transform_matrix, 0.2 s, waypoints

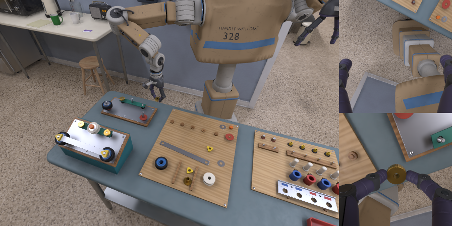R 154 -426 1000, 0 1 -100, -80 -60 -1, 23, tips 0 -19 145, 0 21 146. L 282 200 1342, 0 0 -100, 0 -100 0, 126, tips 0 75 146, 0 -74 147. Base. Camera 915 -449 1653, -70 8 -71, 11 99 0
right matrix: 0.604 -0.797 0.002 0.154 -0.797 -0.604 0.007 -0.426 -0.004 -0.006 -1.000 1.000; gripper: 0.023; thumb: 0.000 -0.019 0.145; index: 0.000 0.021 0.146
left matrix: 1.000 0.001 -0.003 0.282 0.001 -1.000 0.000 0.200 -0.003 0.000 -1.000 1.342; gripper: 0.126; thumb: 0.000 0.075 0.146; index: 0.000 -0.074 0.147
base: 0.000 0.000 0.000

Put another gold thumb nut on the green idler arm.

right matrix: 0.709 -0.705 0.000 0.144 -0.705 -0.709 -0.001 -0.445 0.000 0.001 -1.000 0.999; gripper: 0.009; thumb: 0.000 -0.009 0.142; index: 0.000 0.007 0.142
left matrix: 1.000 0.001 -0.001 0.282 0.001 -1.000 0.000 0.200 -0.001 0.000 -1.000 1.341
